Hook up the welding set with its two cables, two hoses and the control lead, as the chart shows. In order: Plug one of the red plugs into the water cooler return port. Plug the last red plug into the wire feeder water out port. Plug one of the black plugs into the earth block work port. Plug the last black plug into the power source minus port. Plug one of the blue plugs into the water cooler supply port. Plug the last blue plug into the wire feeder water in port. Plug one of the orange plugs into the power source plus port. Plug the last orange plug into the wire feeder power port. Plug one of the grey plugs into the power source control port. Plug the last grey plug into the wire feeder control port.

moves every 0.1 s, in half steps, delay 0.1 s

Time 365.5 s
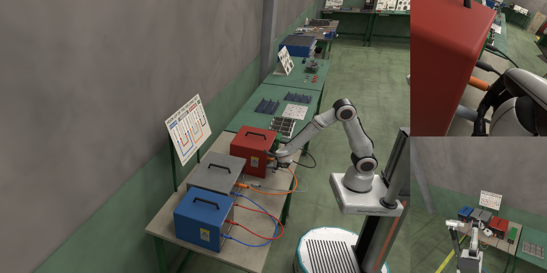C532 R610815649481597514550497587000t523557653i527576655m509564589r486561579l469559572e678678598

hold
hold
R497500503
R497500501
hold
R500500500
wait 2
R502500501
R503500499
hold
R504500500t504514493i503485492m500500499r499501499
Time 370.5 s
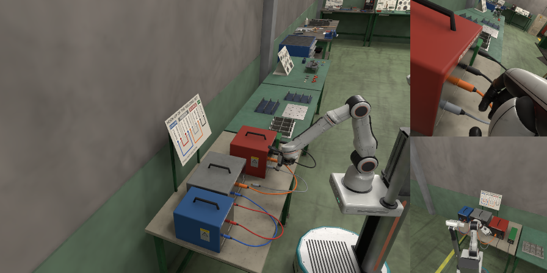C532 R613800637481597514547497588019t524538655i524595657m508562605r486557594l470556584e692671593

R408520450498492499500
R405536467498490499500
R412550476497492501500
R435564484498494504500
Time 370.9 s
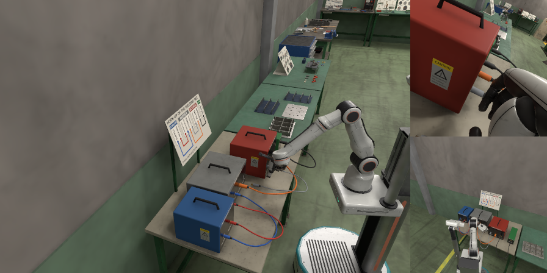C532 R594803625481597513542496591019t524538655i524595657m508562605r486557594l470556584e677678589

R460572491
R482566496
R494552499
R499532502
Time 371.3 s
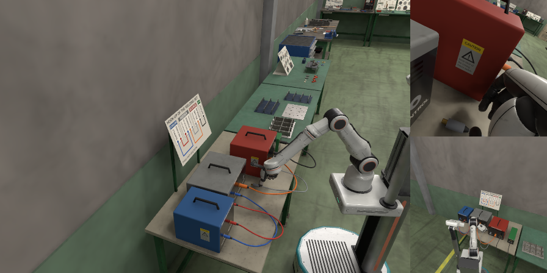C532 R584818623481597512540497592019t524538655i524595657m508562605r486557594l470556584e664687587

R502516501
R504506502
hold
hold
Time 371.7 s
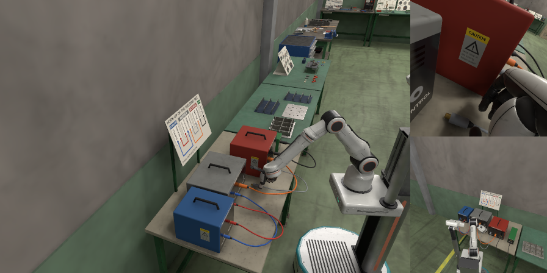C532 R584823623480597512539497592019t524538655i524595657m508562605r486557594l470556584e662689587

hold
R497498501
R494498504
R491500505
R491500505500498500500
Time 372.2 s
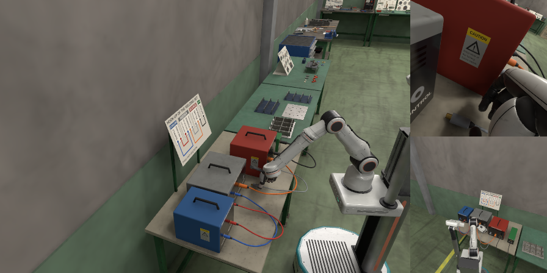C532 R583823623480597512539497592019t524538655i524595657m508562605r486557594l470556584e661689587

R492500503
R491498505
R491500505498500499500
R492502503498498499500
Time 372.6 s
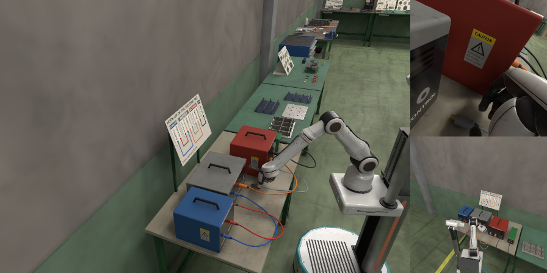C532 R581823624480597511539497592019t524538655i524595657m508562605r486557594l470556584e660690588

R494504504
R495506502
R497508501
R500510500
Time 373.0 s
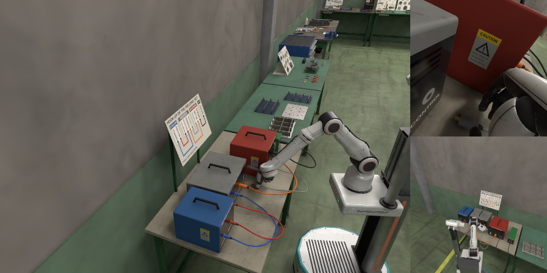C532 R579824624480597510538498593019t524538655i524595657m508562605r486557594l470556584e659692588

R502510501
R502510501
R502510501
R502510501
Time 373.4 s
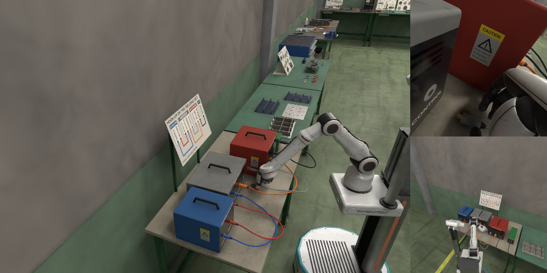C532 R579827624480597510538498593019t524538655i524595657m508562605r486557594l470556584e657693588

R502508501
R502508501
R502510501
R502510501
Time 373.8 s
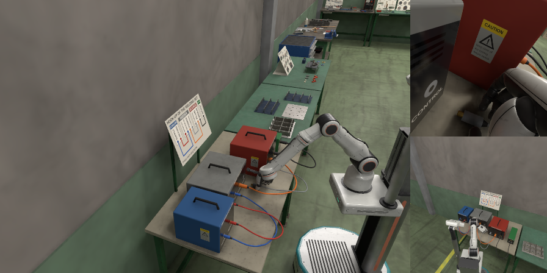C532 R579829624480597510538498593019t524538655i524595657m508562605r486557594l470556584e656694588

R502510501
R502510501
R502498501
Rt499500501
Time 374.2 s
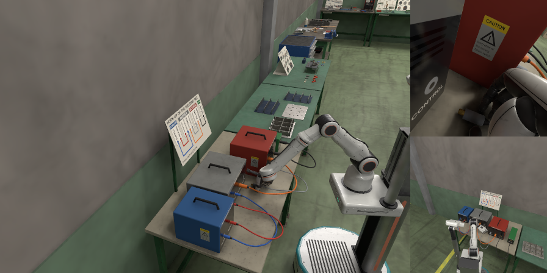C532 R579831624480597510538498593018t524539654i524595656m508562605r486557594l470556584e655695588

hold
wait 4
R504500502
Rt500502500i500497500
R502502501t500505500i500495500
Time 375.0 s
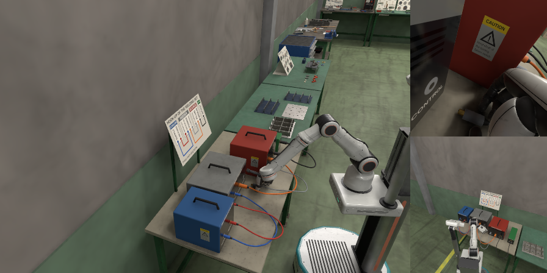C532 R579830624480597510538498593018t524539654i524595657m508562605r486557594l470556584e655695588

Ri500495500
Ri500495500
Ri500495500
Rt500501500i501495500
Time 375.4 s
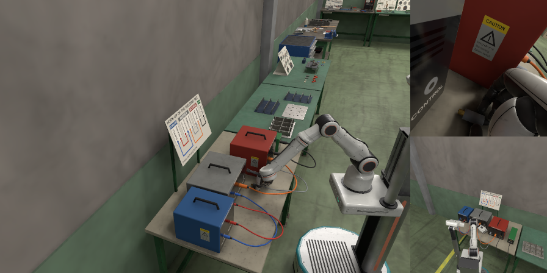C532 R579831624480597510538498593011t524543654i525590657m508562605r486557594l470556584e655695588

Rt500502500i501495500
Rt500503501i501495500
Rt500503501i500495500
Rt500499501i500495500
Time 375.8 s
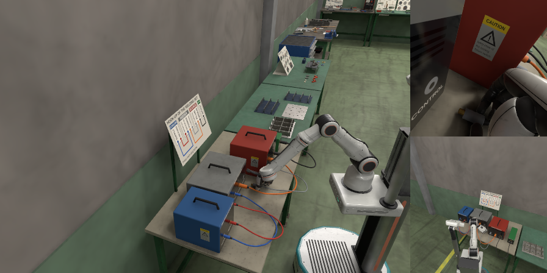C532 R579831624480597510538498593006t524545654i526585657m508562605r486557594l470556584e655695588

Rt501506497i501493496m500500499r500501498l500500499
Rt502514494i503487492m500500496r500500496l501500496
Rt503521490i504482488m500500495r500500496
Rt502519491i503483490m500500495r500500496l501501496
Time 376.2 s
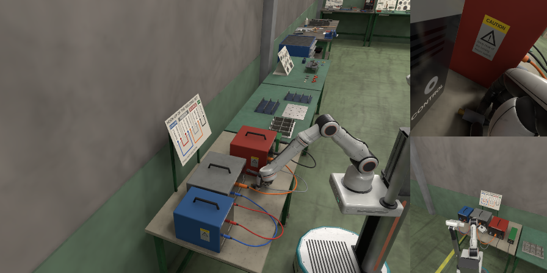C532 R579831624480597510538498593003t525547653i527582655m509562602r486557591l470556582e655695588

R502498501t502518492i502483491m501500496r500500496l501501496
R504492502502500501500t502514495i500487494m501500496r500501496
R504486500503500503500t501509497i499491497m500500496r500501496l500501497
R503476499503500508500t502508497i498492497m500500496r500501496l500501497
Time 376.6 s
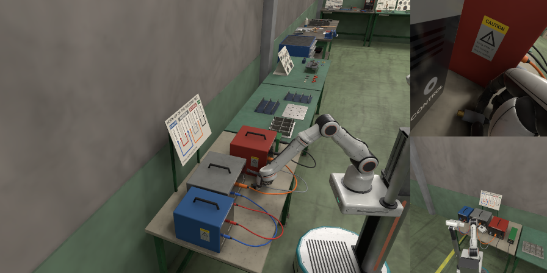C532 R579830625480597511538497593003t524548654i528582656m509562596r486557586l470557577e656695588

R503468499502500510500m500500496r500501496l500501497
R504458500504500511500m500500496r500501496l500501497
R506458501506500511500
R504464502504502511500t501510496i501490495m500502498r499502498l500501498
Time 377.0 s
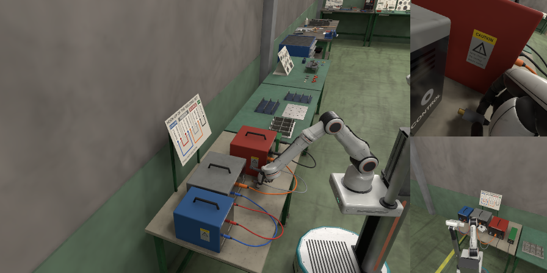C532 R579823624473595514538498593004t525547654i526582656m509562591r486558581l469559573e660690587

R502472501503502508500t501509497i501491496m500502498
R502484501502500505500r499502499
Rt501509496r500502499
hold
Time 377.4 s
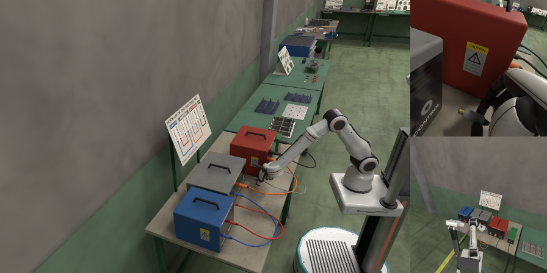C532 R579818624468593516538498592005t525547654i526582656m509564589r485560580l469560572e664687587

hold
R496496498499502497500
R489492495498504495500
R477486492496506489500t502510496
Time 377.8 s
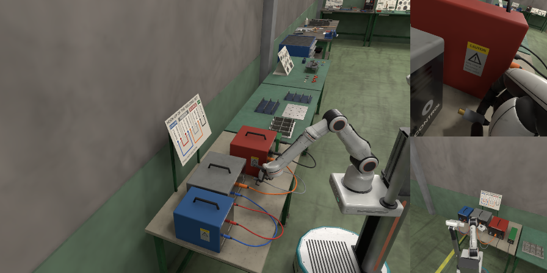C532 R578818624469594516539498592005t524547654i526582656m509564589r486561579l469560572e664687587

R467482490493508486500
R467484490493508486500t502512495i502488495
R471486491495508487500t502515493i503487493
R483490494497504492500t502517493i503485492
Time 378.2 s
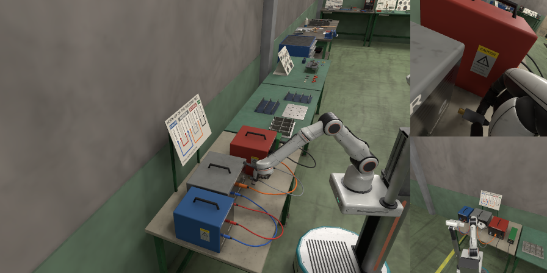C532 R572815622479597513544497590004t525547654i526582656m509564589r486561579l469560572e659692587

R491494496497502497500t502519491i503483490
Rt502520490i503481489
Rt502516492i503485492m500501499
Rt502512495i502489495m500501498r499501498l500501499
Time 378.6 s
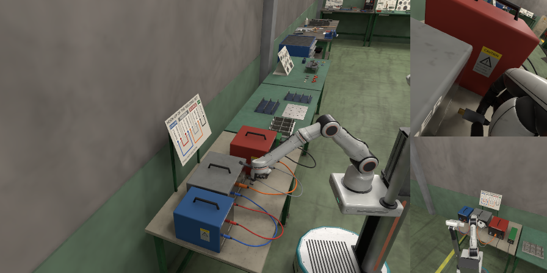C532 R570814621483598512546497589004t524548654i528582656m509564589r486561579l469560572e656694587

Rt501508497i499492496
Rm500499500r500500499
R498498504m500500501l501499501
R493498506500502500500
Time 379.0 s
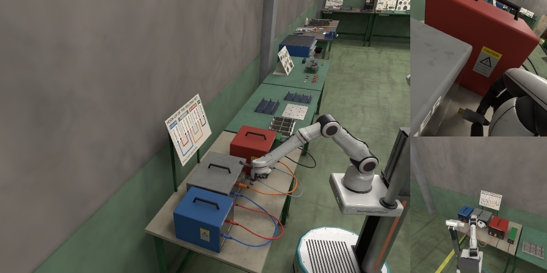C532 R570814621482598512546497589005t524547654i526582656m509564587r486561578l468561571e656694587

R490498509498502499500
R490498509498504499500
R490498507t502510496i502491496r500500501
R494498504t502509496
